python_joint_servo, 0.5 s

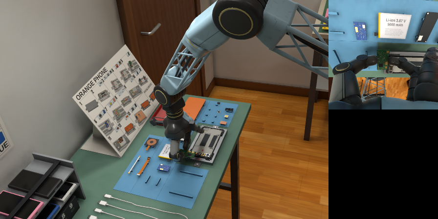R joints -6 55 -20 95 23 38 67, 742 -108 47, -6 -3 -100, -3 -100 4, 24, tips 0 -26 158, 30 118 163, 0 21 160, -30 120 162. Torso joints 606. Camera 310 883 1034, 36 -73 -59, -93 -36 -12
arm.servo_j([-0.109, 0.961, -0.352, 1.654, 0.409, 0.661, 1.162])
arm.gripper.move(0.024)
arm.move_thumb(0.000, -0.026, 0.158)
arm.move_index(0.030, 0.118, 0.163)
arm.move_middle(0.000, 0.021, 0.160)
arm.move_ring(-0.030, 0.120, 0.162)
torso.move(0.606)

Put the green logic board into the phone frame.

arm.servo_j([0.000, 0.955, -0.327, 1.730, 0.412, 0.592, 1.046])
arm.gripper.move(0.021)
arm.move_thumb(0.000, -0.025, 0.157)
arm.move_index(0.030, 0.122, 0.159)
arm.move_middle(0.000, 0.020, 0.160)
arm.move_ring(-0.030, 0.121, 0.159)
